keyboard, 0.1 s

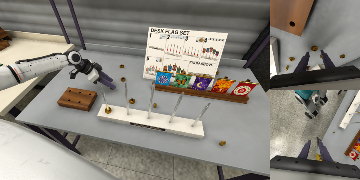R 425 219 -23, 0 100 0, -8 0 100, 38. L -135 522 524, 53 82 22, -40 0 92, 51. Base. Head 25 48. Camera 558, 0 74 67, 100 0 0

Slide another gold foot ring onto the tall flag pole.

L> f4
